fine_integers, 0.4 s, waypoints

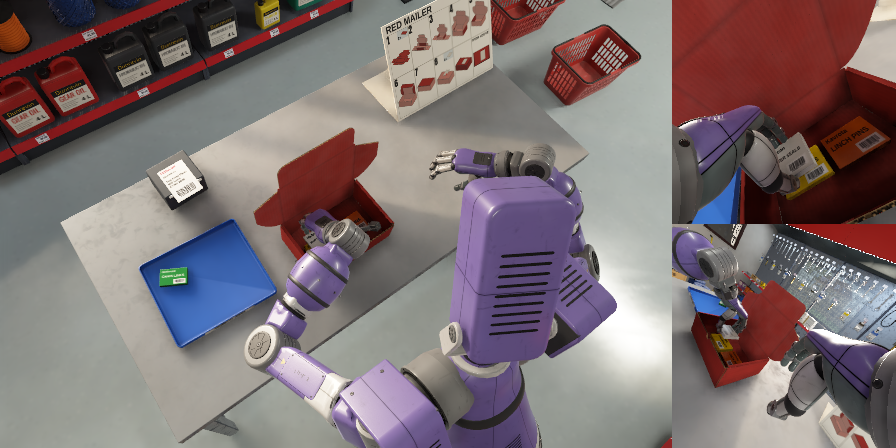R 401 -303 211, 28 20 -94, 76 56 34, 58, tips 15 11 125, 21 83 125, 4 83 125, -13 84 122. L 499 0 74, 2 1 -100, -100 -2 -2, 52, tips 14 -13 124, 22 -79 125, 4 -80 126, -13 -79 121. Base. Camera 89 331 1235, 32 -29 -90, -58 -81 6
40107,-30258,21114,13306,26282,4656,5758,1482,1053,12458,2131,8298,12544,380,8325,12547,-1274,8381,12154,49892,42,7436,-22323,21849,-152,5200,1433,-1265,12407,2196,-7941,12510,409,-7989,12551,-1333,-7859,12117,0,0,0

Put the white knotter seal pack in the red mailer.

40103,-30256,21109,13306,26282,4655,5761,1514,1069,12432,2049,8349,12544,323,8400,12573,-1271,8385,12150,49892,34,6900,-22325,21845,-157,3755,1437,-3551,12011,2174,-6744,12327,466,-7163,12317,-1283,-7691,12114,-17,-21,0
